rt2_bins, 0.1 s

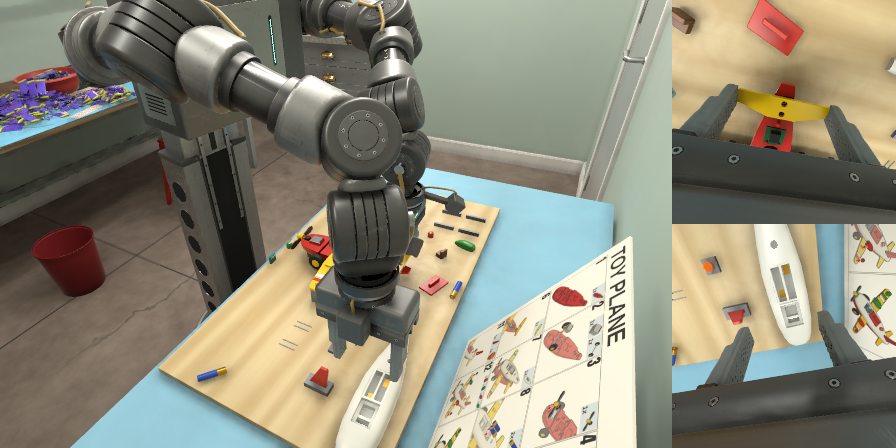R 675 -308 919, 0 0 -100, 98 20 0, 68. L 572 -67 868, 0 0 -100, 19 -98 0, 91. Camera 883 -587 1364, -55 62 -56, 77 64 -4

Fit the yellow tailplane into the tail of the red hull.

0 128 128 128 128 128 128 98 128 128 127 128 128 128 66
